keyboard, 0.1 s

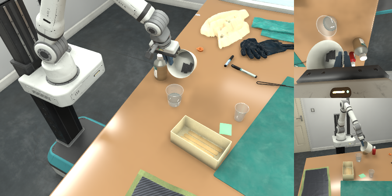R 52 662 821, 21 95 21, -84 7 54, 6. Camera 832, -5 73 68, 100 7 0

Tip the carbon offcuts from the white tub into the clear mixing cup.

> a1 f2 s2 i2 l1 x6
